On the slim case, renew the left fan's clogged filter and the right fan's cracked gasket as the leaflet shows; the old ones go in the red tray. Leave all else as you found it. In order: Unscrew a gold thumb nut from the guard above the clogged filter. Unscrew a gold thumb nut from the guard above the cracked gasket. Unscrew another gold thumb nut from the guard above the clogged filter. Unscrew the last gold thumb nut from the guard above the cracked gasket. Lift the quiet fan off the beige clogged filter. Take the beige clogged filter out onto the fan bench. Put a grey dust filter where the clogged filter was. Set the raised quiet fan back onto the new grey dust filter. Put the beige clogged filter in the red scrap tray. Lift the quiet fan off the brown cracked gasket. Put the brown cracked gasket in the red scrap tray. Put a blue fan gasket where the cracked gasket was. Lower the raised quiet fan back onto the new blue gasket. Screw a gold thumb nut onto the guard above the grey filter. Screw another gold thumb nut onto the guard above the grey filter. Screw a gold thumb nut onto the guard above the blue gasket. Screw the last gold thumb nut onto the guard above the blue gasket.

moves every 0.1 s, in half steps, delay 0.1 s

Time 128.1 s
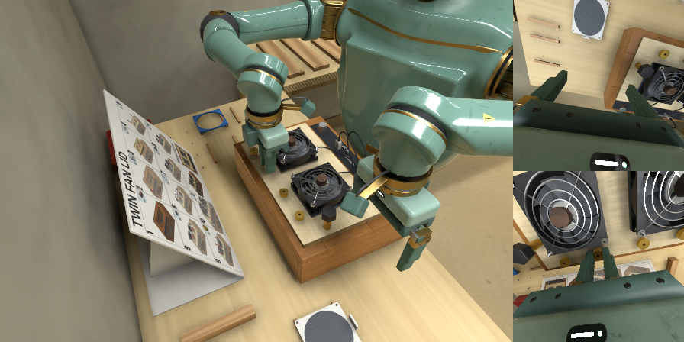C546 R500638383500600500540500408017e474590450 L543621326500600499460500592107e615566322

R501504502
hold
hold
R501500502500500500515
R501500502500500500513
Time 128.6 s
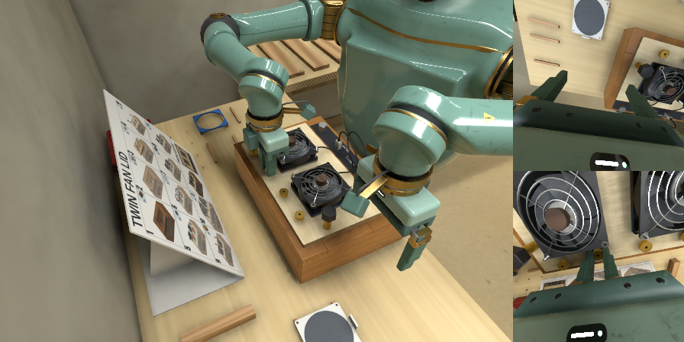C546 R500639383500600499540500408017e474590451 L543621326500600499460501592107e615566322

hold
hold
R500488500
R500466500
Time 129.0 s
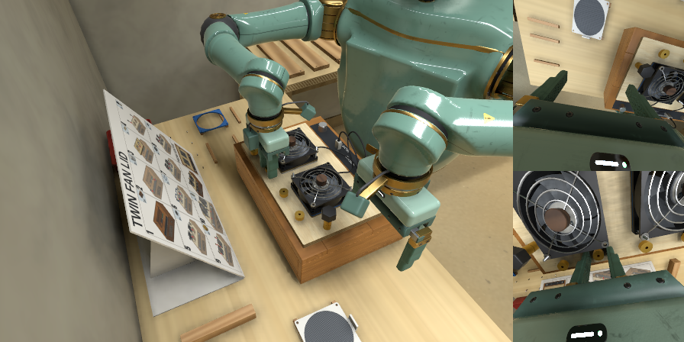C546 R500639383500600500540500408030e474589451 L543621326500600499460500592107e615566322

R500446500
R502432499
R505436496500524500510
R508452493500568500500
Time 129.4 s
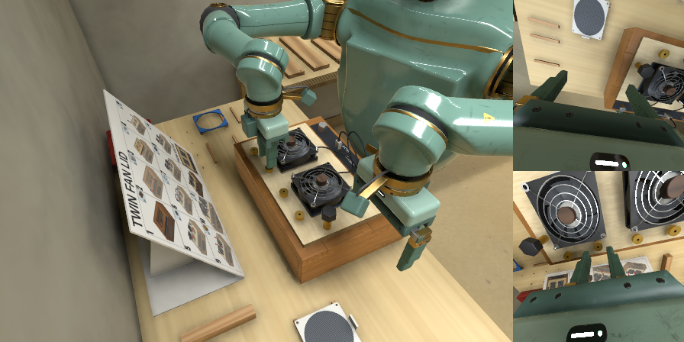C546 R500627383500600499537499407030e476580450 L543621326500600499460501592107e615566322

R516474491500596500518
R525488489500606500500
R531496486500606500510
R534500481500606500500
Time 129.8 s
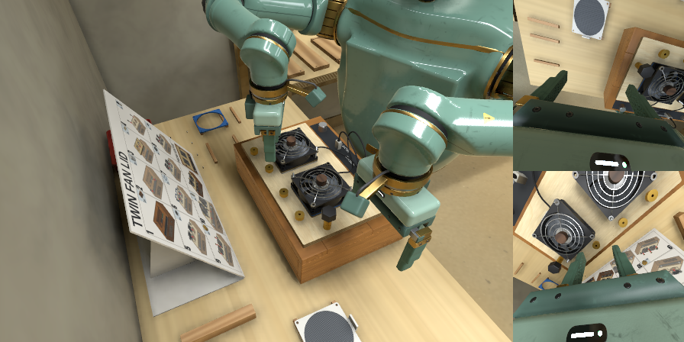C546 R504622380499600500467500406060e480568448 L543621326500600499460501592107e615566322

R534502478500606500510
R536502477499606498500
R536502477499606498510
R536502477500606500500
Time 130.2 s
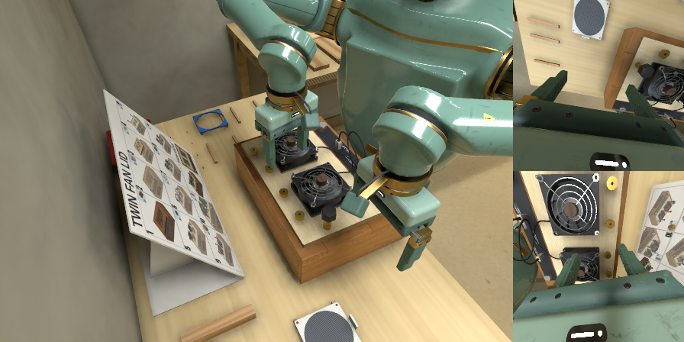C546 R511622375499600500409500459080e489558443 L543621326500600499460501592107e615566322

R536502477500606500510
R538502477499606498500e536482474
R537502478499606498510e523500475
R535504480500606500500e519506476
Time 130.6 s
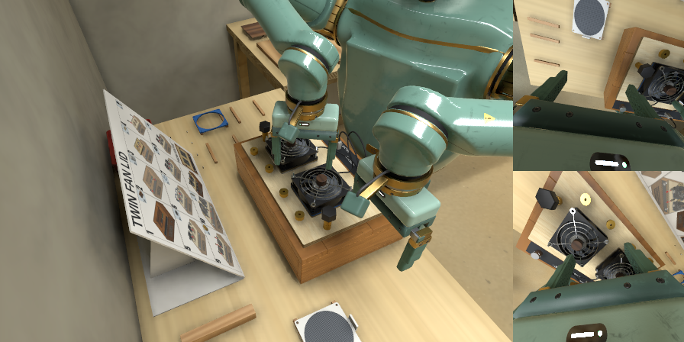C546 R519623370500600500408500538100e497554437 L543621326500600499460501592107e615566322

R531502481500598500508e517506477
R531502484498588501500e514508480
R522502489498562501500e506508489
R509502495499528498500e502504496
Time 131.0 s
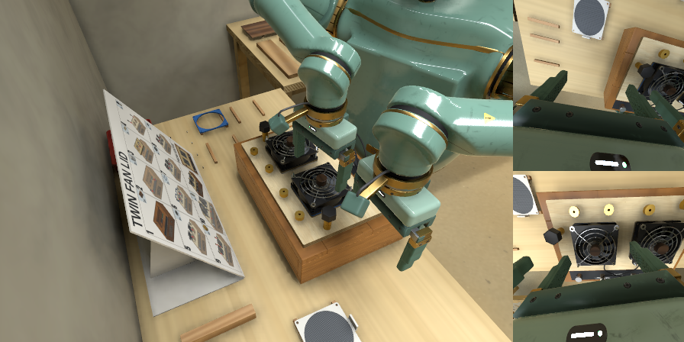C546 R526624366499600500454499589108e501555432 L543621326500600499460501592107e615566322

hold
hold
hold
hold
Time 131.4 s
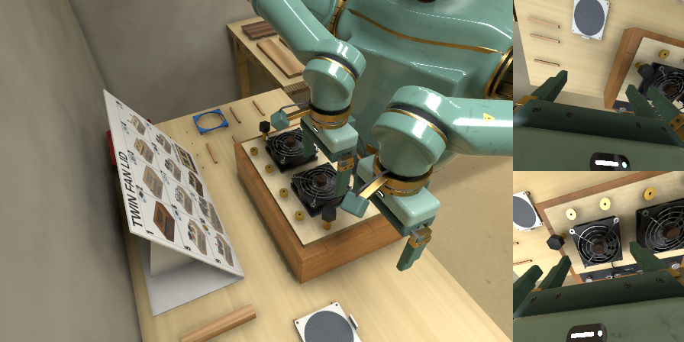C546 R526624365500600500461500592108e500555432 L543621326500600499460500592107e615566322

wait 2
R500512503
R500526503500498500500
R500532503
R501532502
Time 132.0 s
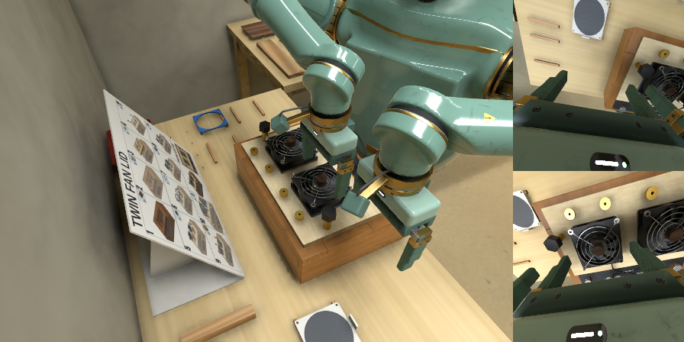C546 R526628366500600500460500592108e499558431 L543621326500600499460500592107e615566322

R500534503
R498534501
R500530500
R502524499
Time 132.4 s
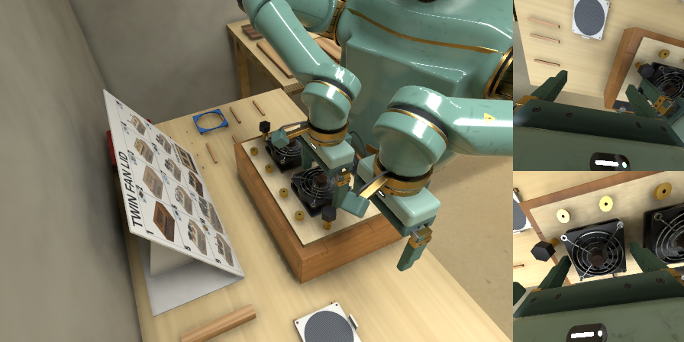C546 R526636366500600500460500592108e498561430 L543621326500600499460500592107e615566322

R501514502
hold
hold
R500498500
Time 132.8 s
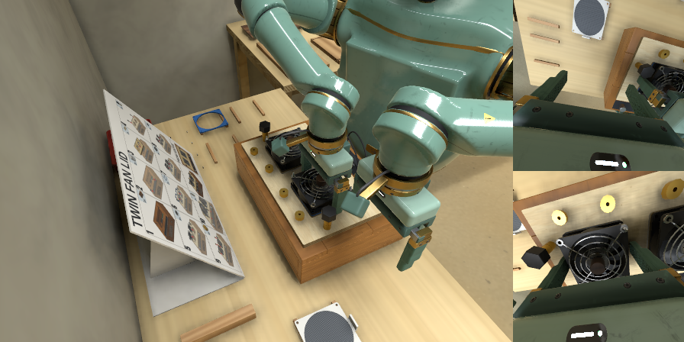C546 R526638366500600500460500592108e498562429 L543621326500600499460500592107e615566322

hold
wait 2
R501498502500500500460
R501498502500500500460
R501500502500500500460
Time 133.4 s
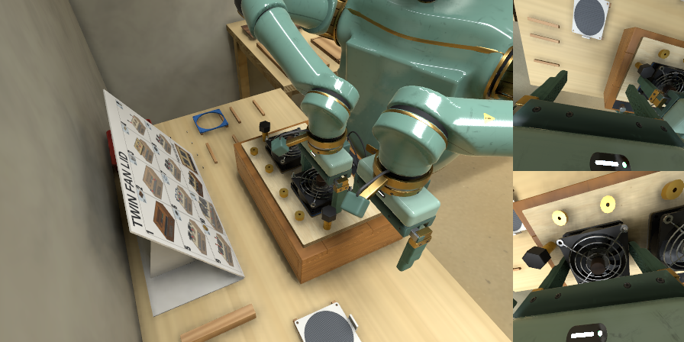C546 R526638366500600500460500592092e498562429 L543621326500600499460500592107e615566322

R500500500500500500490
R500500500500500500490
R501500502500500500490
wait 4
R500486500
R501472502
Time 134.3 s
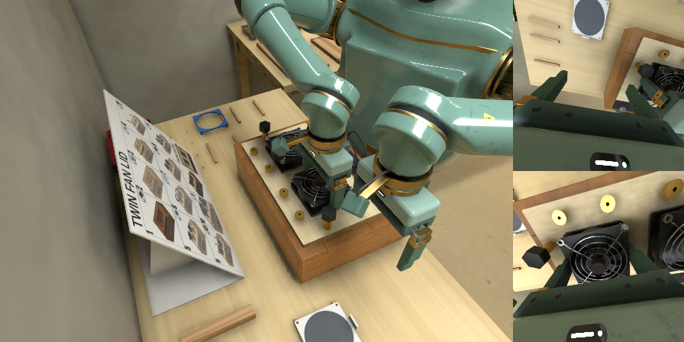C546 R526638366501600500460500592092e498562429 L543621326500600499460500592107e615566322

R501460502
R503454503
R500454503
R498454504
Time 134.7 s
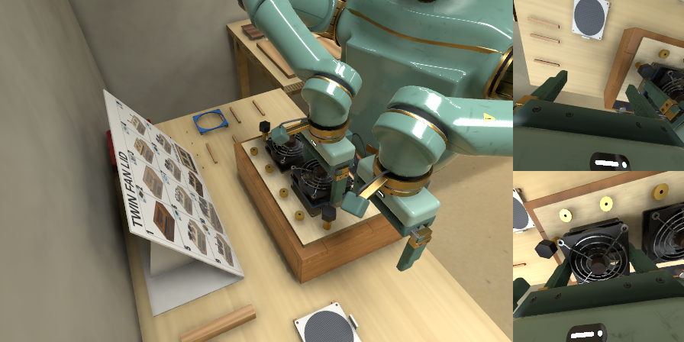C546 R526630366500600500460500592092e499557432 L543621326500600499460500592107e615566322

R498454510
R499458520
R499474538
R498488552
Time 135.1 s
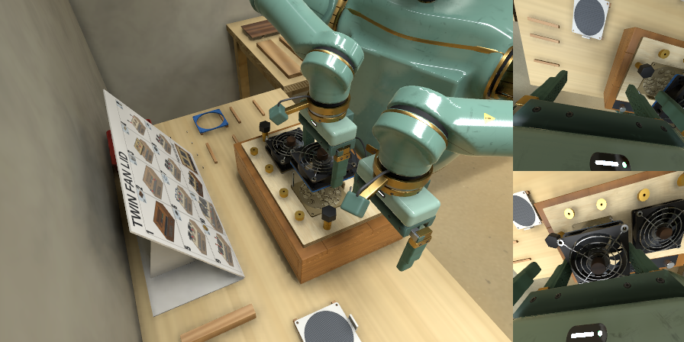C546 R526621369500600500460500591092e498552437 L543621326500600499460500592107e615566322

R498496558
R498498558 L500498506
R499498557 L493500519
R499498557 L485504540
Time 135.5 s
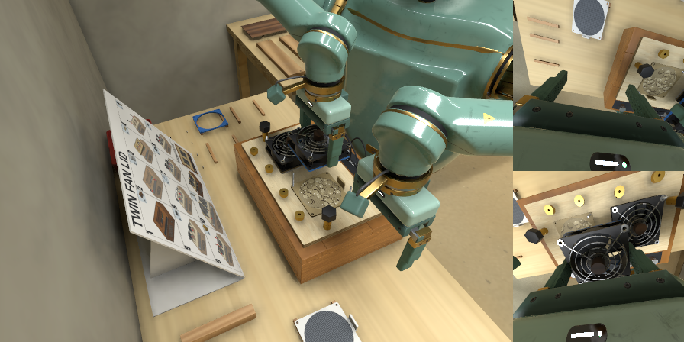C546 R525620381500600499460501592092e493549447 L542621327500600499460500592107e614566322

R498498558 L476506564
R496498559 L468504582
R496500562 L463504594500498500500
R496500562 L461504598
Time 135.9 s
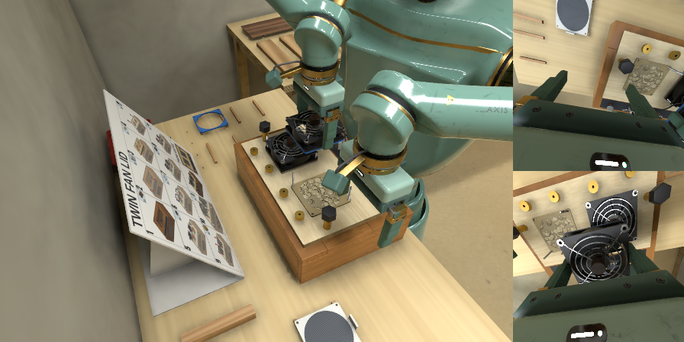C546 R524620394500600499460501592092e489547457 L536622342500600499460501592107e605563326

R497500561 L461504595
R499500557 L463504585
R500498558 L472502568
R499494557 L480502547
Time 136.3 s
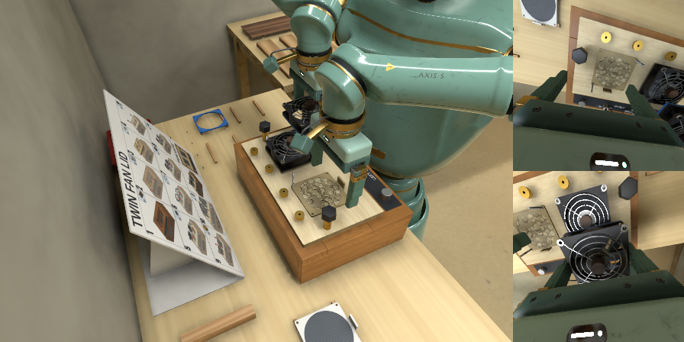C546 R524620407500600500460501591092e487546468 L528623362500600499460501591107e592560333

R498494552 L490500525
R500496545
R501500534
R501500526
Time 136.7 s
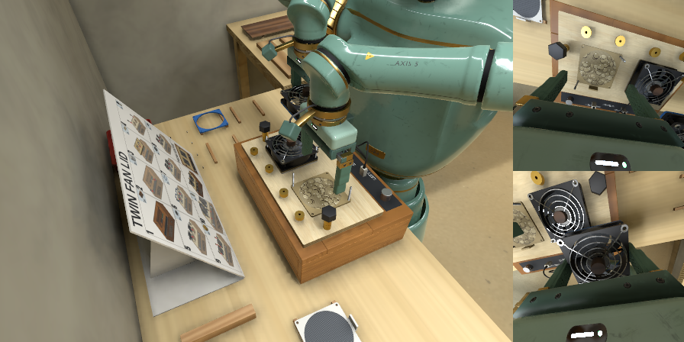C546 R523619418500600500460501592092e485546477 L526623366500600499460501591107e590559335

hold
R501498504
hold
hold
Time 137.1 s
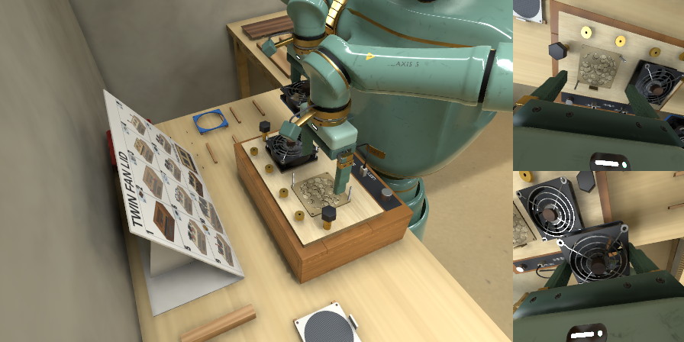C546 R523619420500600500460500592092e485546479 L526623366500600499460501591107e590559334

L500514500
L499530498500502500500
L500538497
L502538499
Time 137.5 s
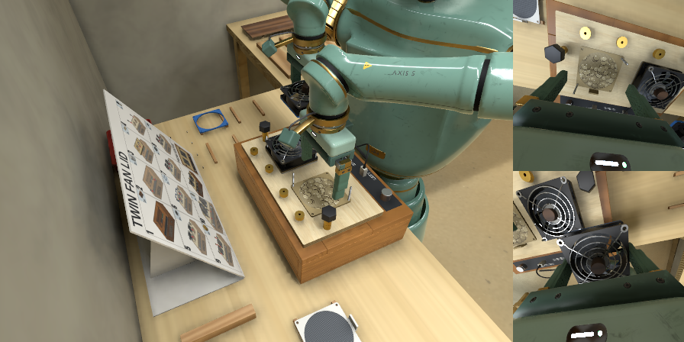C546 R523619420500600500460500592092e485546479 L526629366500600499460501592107e589563333

L502538499
L499536498
L499534498
L498530501
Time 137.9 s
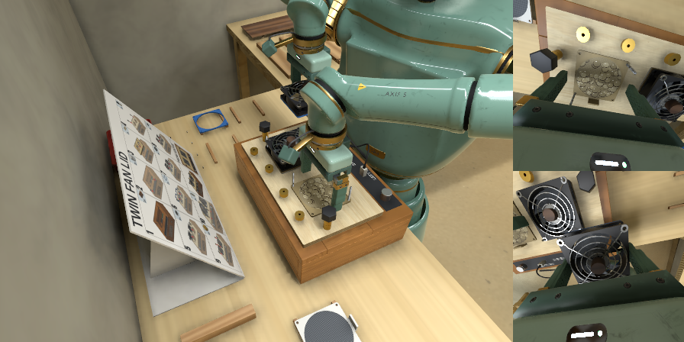C546 R523619420500600500460500592092e485546479 L525637365500600499460501592107e588567332

L500518503
hold
hold
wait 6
L500498500500500500460
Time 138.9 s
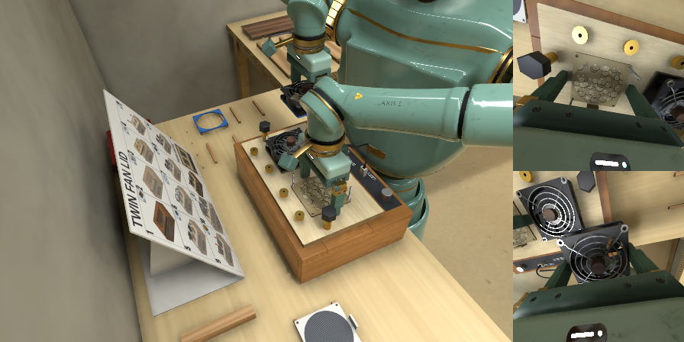C546 R523619420500600500460500592092e485546479 L525640365500600499460500592107e587569332

L500498500500500500460
L501500502500500500460
L501500502500500500490
L501498502500500500490
L501494502500500500490
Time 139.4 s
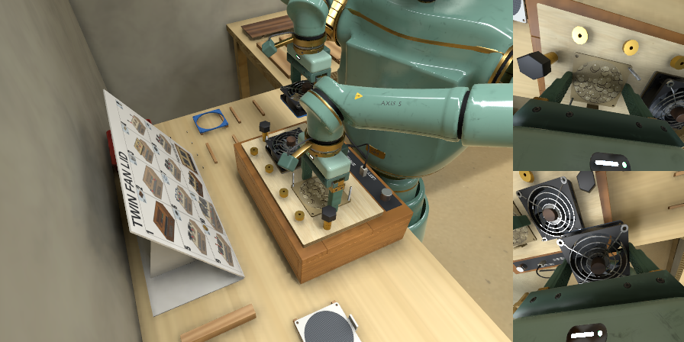C546 R523619420500600500460500592092e485546479 L525639365500600500460500592091e587569332

L503488500
L504480502
L504472502
L504464502
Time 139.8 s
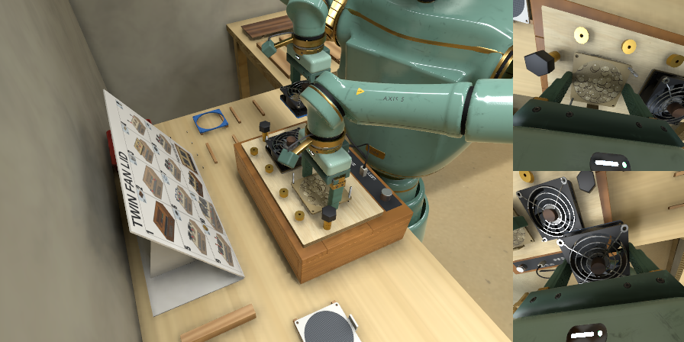C546 R523620420501600500460500592092e485546479 L525636365500600500461500592091e588566332

L504460502
L504462502
L504470502
L504482502
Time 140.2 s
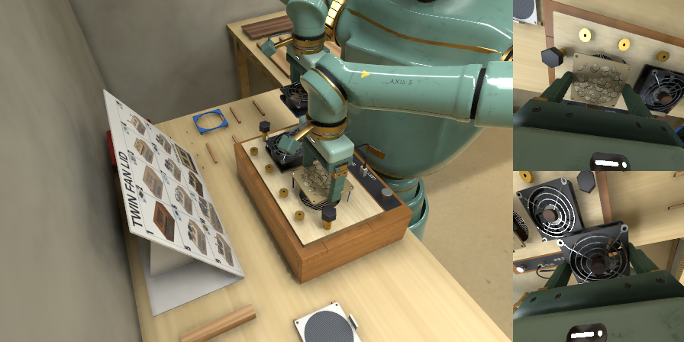C546 R523619420501600500460500592092e485546479 L526628365500600500461500592091e590562333

hold
hold
hold
hold
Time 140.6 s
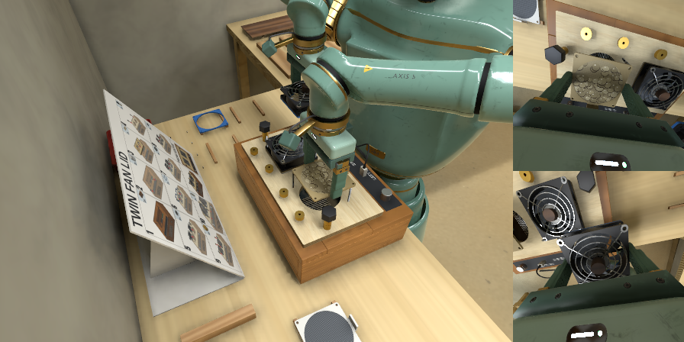C546 R523620420501600500460500592092e485546479 L526628365500600500460500592091e590562333

hold
L503478497
L511460488
L534466460
L558484430
